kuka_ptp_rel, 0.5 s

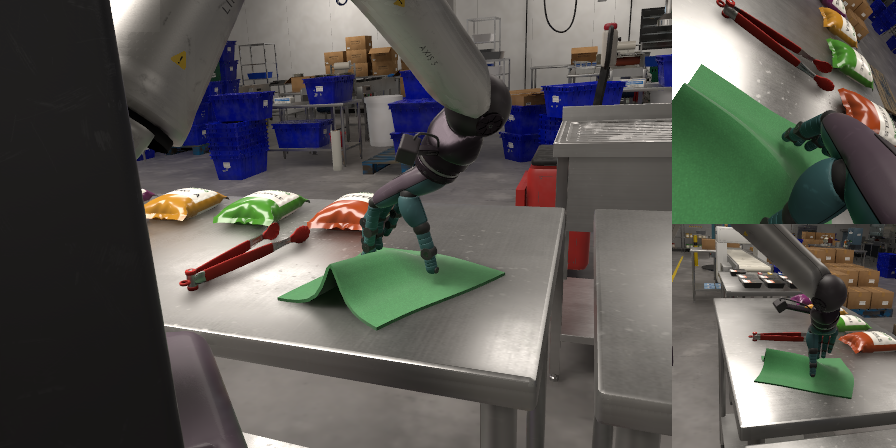R joints 73 39 5 90 40 61 -118, 331 -398 34, 1 1 -100, 90 43 1, 96, tips 15 -10 123, 21 99 126, 4 103 125, -13 104 121, -28 101 104. Torso joints 677. Camera -332 -66 297, 90 -33 -27, -36 -93 -7

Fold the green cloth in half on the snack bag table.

PTP_REL {A1 0.46, A2 2.07, A3 0.03, A4 -0.77, A5 0.39, A6 -1.15, A7 -0.71}
SET_index({index_x -0.9, index_y 2.9, index_z 0.0})
SET_little({little_x -0.6, little_y 1.4, little_z -0.2})
